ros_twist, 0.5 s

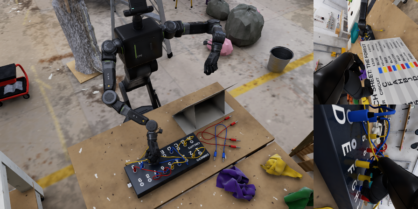R 668 -287 78, 20 -70 -69, 96 27 1, 2, tips 16 35 105, 18 61 107, 6 45 63, -11 43 56, -22 42 51. L 431 301 335, 42 10 -90, -25 97 -1, 16, tips 17 -25 106, 17 -69 108, 7 -44 74, -10 -40 66, -21 -39 59. Base. Camera 1250 -504 1365, -57 28 -77, 47 88 -3

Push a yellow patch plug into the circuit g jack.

right_twist: {linear: {x: 0.001, y: 0.000, z: -0.010}, angular: {x: 0.00, y: 0.00, z: 0.00}}
right_gripper: {position: 0.000}
right_thumb: {thumb_x: 0.000, thumb_y: 0.000, thumb_z: 0.000}
right_index: {index_x: 0.000, index_y: 0.000, index_z: 0.000}
right_middle: {middle_x: 0.000, middle_y: 0.000, middle_z: 0.000}
right_ring: {ring_x: 0.000, ring_y: 0.000, ring_z: 0.000}
right_little: {little_x: 0.000, little_y: 0.000, little_z: 0.000}
left_twist: {linear: {x: -0.001, y: 0.000, z: 0.000}, angular: {x: 0.00, y: 0.00, z: 0.00}}
left_gripper: {position: 0.016}
left_thumb: {thumb_x: 0.000, thumb_y: 0.000, thumb_z: 0.000}
left_index: {index_x: 0.000, index_y: 0.000, index_z: 0.000}
left_middle: {middle_x: 0.000, middle_y: 0.000, middle_z: 0.000}
left_ring: {ring_x: 0.000, ring_y: 0.000, ring_z: 0.000}
left_little: {little_x: 0.000, little_y: 0.000, little_z: 0.000}
cmd_vel: {linear: {x: 0.000, y: 0.000}, angular: {z: 0.000}}
